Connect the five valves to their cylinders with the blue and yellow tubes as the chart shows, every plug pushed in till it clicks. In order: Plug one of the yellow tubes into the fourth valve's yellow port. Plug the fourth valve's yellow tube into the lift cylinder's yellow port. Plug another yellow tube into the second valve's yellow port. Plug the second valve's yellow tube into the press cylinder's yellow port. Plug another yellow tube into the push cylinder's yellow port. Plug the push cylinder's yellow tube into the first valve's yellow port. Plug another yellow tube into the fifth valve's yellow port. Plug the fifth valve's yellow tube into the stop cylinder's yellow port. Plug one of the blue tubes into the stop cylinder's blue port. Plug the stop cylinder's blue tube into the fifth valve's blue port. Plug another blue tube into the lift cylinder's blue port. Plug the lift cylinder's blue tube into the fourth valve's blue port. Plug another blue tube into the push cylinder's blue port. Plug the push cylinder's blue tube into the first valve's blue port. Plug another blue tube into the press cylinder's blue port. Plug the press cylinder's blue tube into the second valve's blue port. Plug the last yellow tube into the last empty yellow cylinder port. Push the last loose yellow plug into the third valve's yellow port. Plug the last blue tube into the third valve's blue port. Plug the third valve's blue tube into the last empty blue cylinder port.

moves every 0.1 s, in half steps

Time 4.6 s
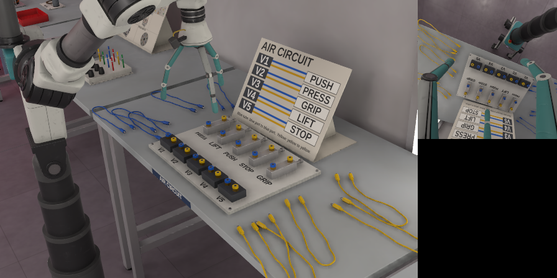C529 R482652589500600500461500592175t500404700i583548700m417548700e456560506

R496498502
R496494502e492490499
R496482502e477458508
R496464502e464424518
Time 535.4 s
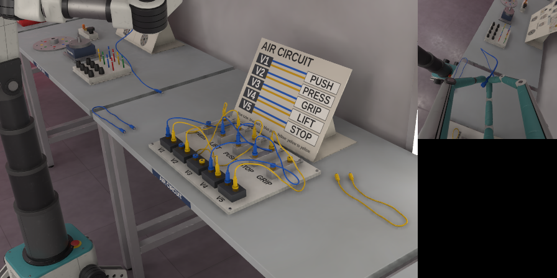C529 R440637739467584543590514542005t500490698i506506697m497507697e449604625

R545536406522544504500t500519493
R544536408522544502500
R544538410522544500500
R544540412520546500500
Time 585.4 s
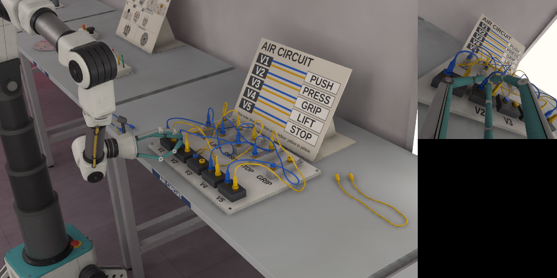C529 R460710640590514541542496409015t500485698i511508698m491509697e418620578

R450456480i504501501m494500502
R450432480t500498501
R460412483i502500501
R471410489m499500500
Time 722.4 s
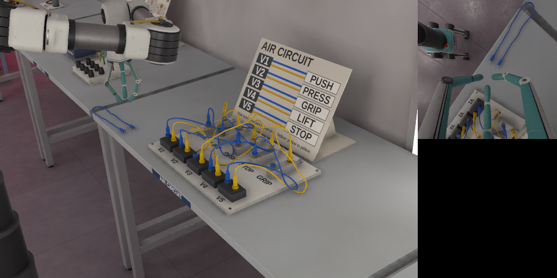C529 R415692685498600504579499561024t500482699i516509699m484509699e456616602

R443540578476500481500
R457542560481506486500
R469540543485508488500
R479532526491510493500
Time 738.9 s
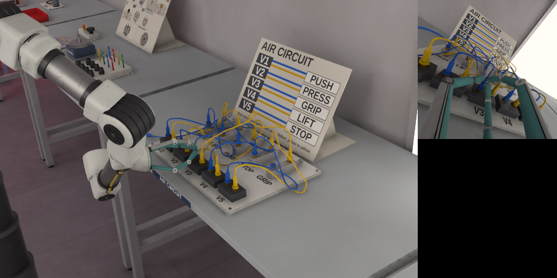C529 R473710621590513541542496409009t500486698i507504698m493507698e441639536

Rm497502500
Ri506503501m495502501
Rt500500501i506503501m495501501
R496498500
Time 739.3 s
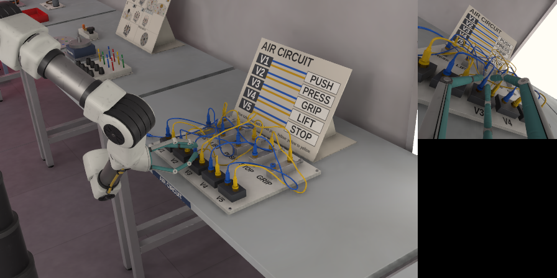C529 R473710621590513541542496409020t500482699i513508699m486509699e441639536

R485496494i503501501
R471490489m499500500
R456470481m499500500
R448444478
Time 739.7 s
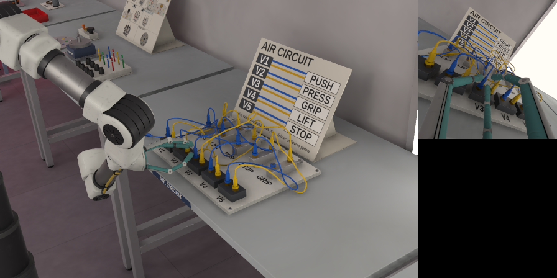C529 R468707619590513541542496409022t500482699i515509699m485509699e441639535

R452410479
R460386483500500500500
R469388493503500506500
R473408503508498515500
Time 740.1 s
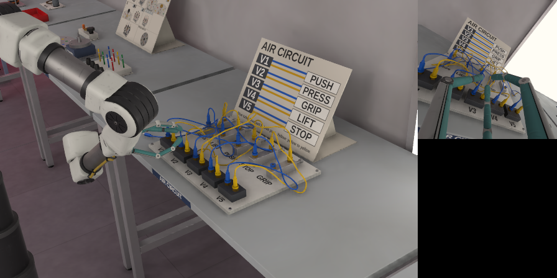C529 R462691617590515541542497409023t500482699i515509699m485509699e444631532

R476438515515494524500
R479464524519492532500
R481480530522488539500
R480488534521488543500
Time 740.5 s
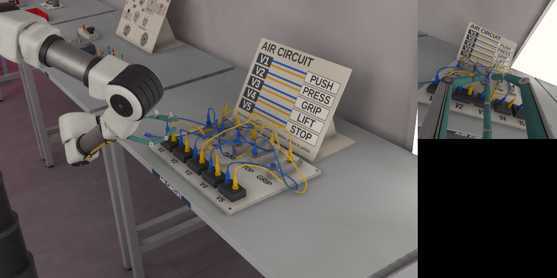C529 R459686621584527547545515412023t500482699i515509699m485509699e448620532

R478490538519486544500
R477492540519486544500
R477490544517484544500
R477490546517484544500
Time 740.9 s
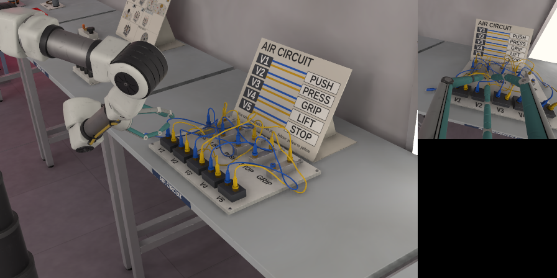C529 R455686628571541557546535418023t500482699i515509699m485509699e452608532

R474492549517482544500
R472492551515482544500
R470492557515482546500
R467492563513482546500
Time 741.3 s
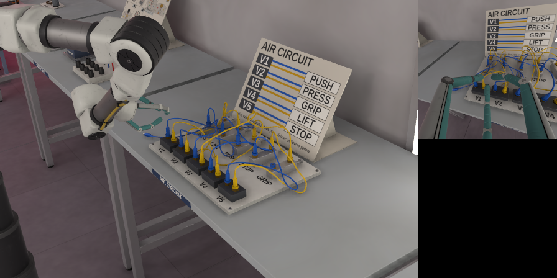C529 R449686638554551567542554427023t500482699i515509699m485509699e454595534

R464492570513482546500
R459494578511482545500
R454496591509484545500
R446498605507486547500
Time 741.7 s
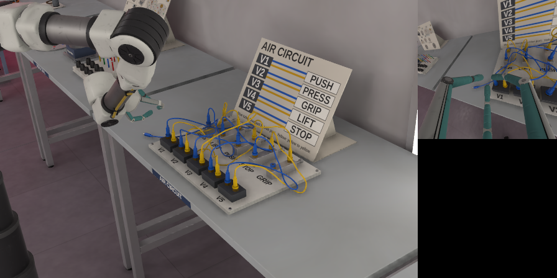C529 R442686651533558575532567434023t500482699i515509699m485509699e454591535

R441498618503494545500
R438500624497500542500e495632524
R434502625490510539500
R432506621482518534500
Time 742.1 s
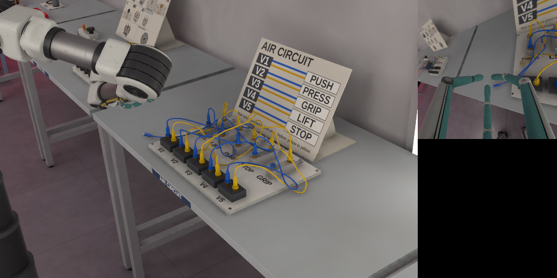C529 R432687671520565573514572432023t500482699i515509699m485509699e454611538

R434512605474524531500
R440516590471528527500
R448514573469530525500
R457514562469532523500
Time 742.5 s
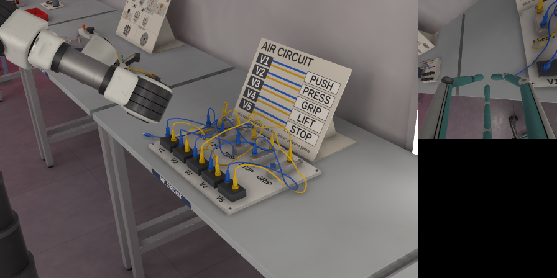C529 R424690686519578559491562422023t500482699i515509699m485509699e450637559

R466512553471534523500
R471512547471534523500
R475512540473536523500
R478512536473536523500
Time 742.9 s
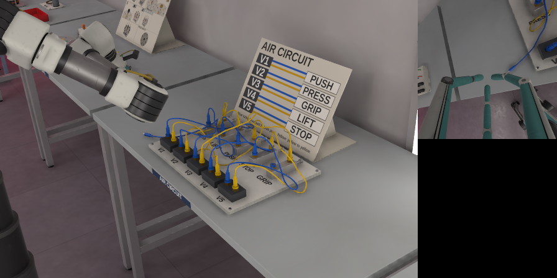C529 R420694692518589543468546417023t500482699i515509699m485509699e446647579

R482512532475536523500
R485512530477536526500
R489514525477536526500
R489516523479536528500
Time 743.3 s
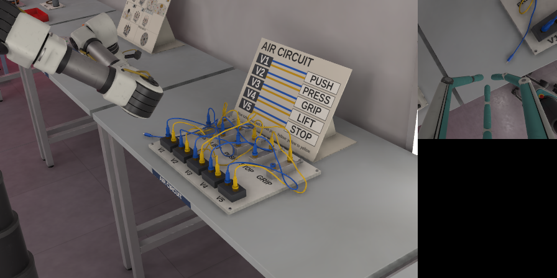C529 R417697696511596527446529421023t500482699i515509699m485509699e442650593

R492516519481534526500
R492516517481534526500
R494514513483530524500
R497512512487528523500
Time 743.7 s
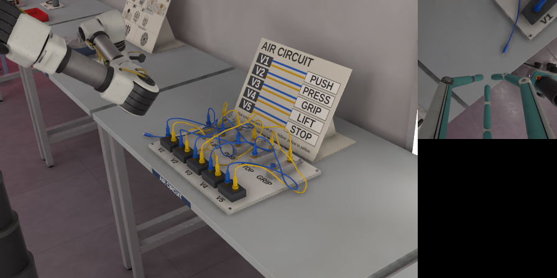C529 R416700698501599516429512431023t500482699i515509699m485509699e438652601

R497510508490524519500
R498508504492520515500
R498506502495514511500
R498504502495512509500
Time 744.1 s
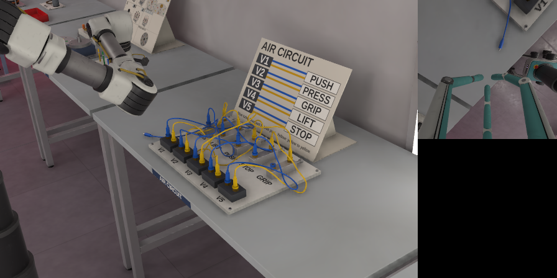C529 R416702699493599512421502438023t500482699i515509699m485509699e437652603

hold
hold
hold
hold
R505484491500494500500
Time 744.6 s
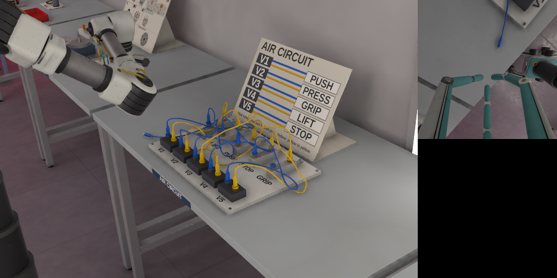C529 R415702699492599511420500440023t500482699i515509699m485509699e436653603

R514472479500488500500
R533464459500480500500
R549470439500476500500e539476442
R558482428500474500500e540476426
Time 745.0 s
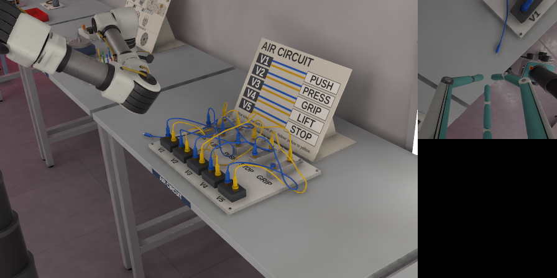C529 R420698694491599510425500433023t500482699i515509699m485509699e440650599

R559498426500474500500
R549510437500478500500
R538520452500480500500
R524522468500484500500
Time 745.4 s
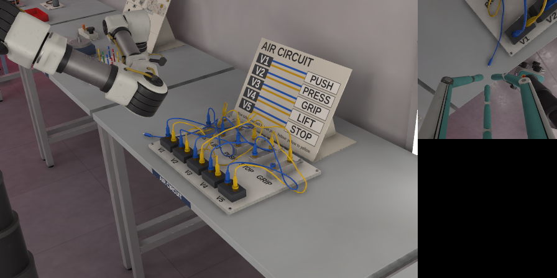C529 R429699683489599509435500424023t500482699i515509699m485509699e445646587

R514520481500488500500
R505512491
hold
hold
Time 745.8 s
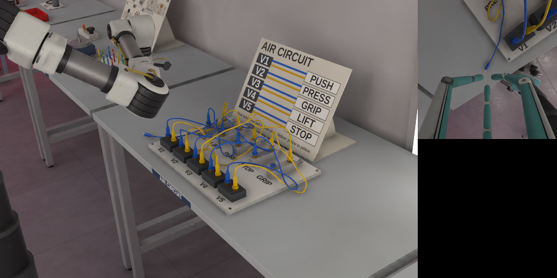C529 R431702681489599509439500421023t500482699i515509699m485509699e446646584

hold
R498512498t500502500i498499500m502499500
R500528498500498498500t500503500i495497499m504498499
R504548498t500512496i484491494m515491494
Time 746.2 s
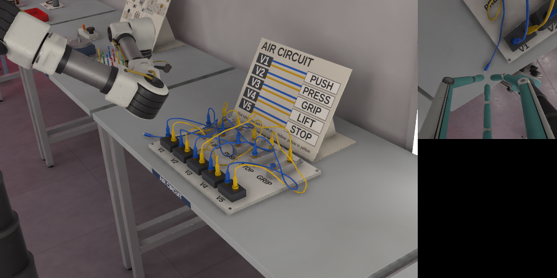C529 R431705681489599509439500421016t500485699i512507699m488507699e446646584

R504560498500496498500t500501500i498499500m502499500
R504570498500496500500t500509497i489494496m511494496
R504572498500494500500t500495502i507505503m494504503
R504570498t500496502
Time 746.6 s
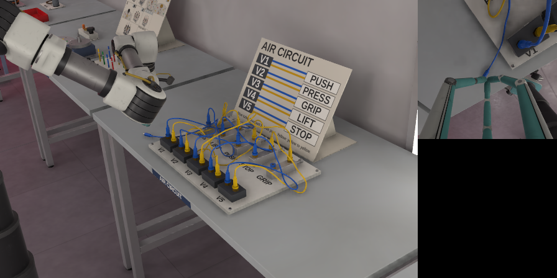C529 R432716680489599508441500419006t500489698i507504698m492504698e444649583

R502560498
R500550498i503501501
R498540498
R498530500
